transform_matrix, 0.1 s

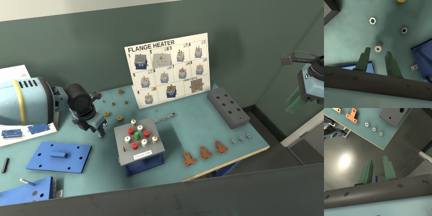R 378 -443 253, 0 -1 -100, 85 -53 1, 25. L 488 220 52, 0 0 -100, -54 -84 1, 36. Base. Head -7 50. Camera 122 -9 613, 63 -8 -77, -12 -99 0
right matrix: 0.534 0.846 0.001 0.378 0.846 -0.534 -0.009 -0.443 -0.007 0.005 -1.000 0.253; gripper: 0.025
left matrix: 0.845 -0.535 -0.005 0.488 -0.535 -0.845 -0.003 0.220 -0.002 0.006 -1.000 0.052; gripper: 0.036
base: 0.000 0.000 0.000
head: -0.121 0.879

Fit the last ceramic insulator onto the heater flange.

right matrix: 0.534 0.846 0.001 0.378 0.846 -0.534 -0.008 -0.443 -0.006 0.006 -1.000 0.254
left matrix: 0.844 -0.536 -0.002 0.488 -0.536 -0.844 -0.004 0.220 0.001 0.004 -1.000 0.027
